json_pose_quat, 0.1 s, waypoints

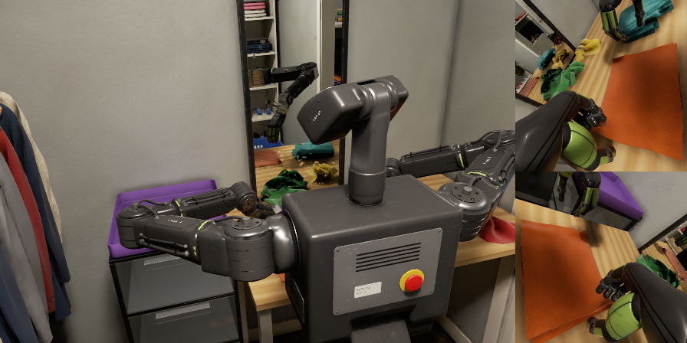R 454 -180 905, 1 2 -100, 65 76 2, 38, tips 15 20 124, 21 73 125, 4 74 125, -12 74 122, -27 76 110. L 452 81 900, 1 -2 -100, -67 75 -2, 39, tips 15 -20 125, 21 -74 126, 4 -74 125, -13 -74 122, -27 -77 110. Base. Camera -564 313 1580, 90 -18 -40, -22 -97 -6
{"right": {"position": [0.454, -0.180, 0.905], "rotation": [0.001, 0.349, 0.937, 0.012], "gripper": 0.038, "thumb": [0.015, 0.020, 0.124], "index": [0.021, 0.073, 0.125], "middle": [0.004, 0.074, 0.125], "ring": [-0.012, 0.074, 0.122], "little": [-0.027, 0.076, 0.110]}, "left": {"position": [0.452, 0.081, 0.900], "rotation": [0.001, -0.356, 0.934, -0.012], "gripper": 0.039, "thumb": [0.015, -0.020, 0.125], "index": [0.021, -0.074, 0.126], "middle": [0.004, -0.074, 0.125], "ring": [-0.013, -0.074, 0.122], "little": [-0.027, -0.077, 0.110]}, "base": [0.000, 0.000, 0.000]}

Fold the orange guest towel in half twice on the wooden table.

{"right": {"position": [0.426, -0.174, 0.900], "rotation": [-0.007, 0.449, 0.893, 0.002], "gripper": 0.042, "thumb": [0.015, 0.018, 0.124], "index": [0.021, 0.075, 0.125], "ring": [-0.012, 0.075, 0.121], "little": [-0.027, 0.077, 0.110]}, "left": {"position": [0.421, 0.067, 0.895], "rotation": [-0.005, -0.450, 0.893, 0.002], "gripper": 0.041, "thumb": [0.015, -0.019, 0.125], "index": [0.021, -0.075, 0.126], "ring": [-0.013, -0.076, 0.122]}}
